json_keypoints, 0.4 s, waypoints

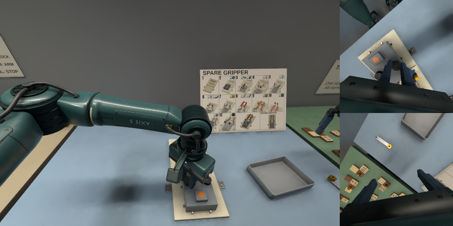R 425 -598 132, 0 0 -100, 58 82 0, 110. L 346 -70 62, 0 0 -100, 74 67 0, 23. Base. Camera 118 -5 445, 84 -5 -54, -6 -100 0
{"right": {"points": [424.2, -597.5, 251.6, 387.3, -650.8, 131.5, 462.0, -544.4, 131.7]}, "left": {"points": [346.2, -69.7, 181.8, 362.0, -55.5, 61.7, 330.0, -84.2, 61.8]}, "base": [0.0, 0.0, 0.000]}

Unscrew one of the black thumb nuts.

{"right": {"points": [423.2, -597.5, 252.7, 386.3, -650.2, 132.3, 461.0, -543.8, 133.0]}, "left": {"points": [345.9, -69.6, 183.8, 345.3, -59.9, 63.7, 346.7, -79.8, 63.8]}}
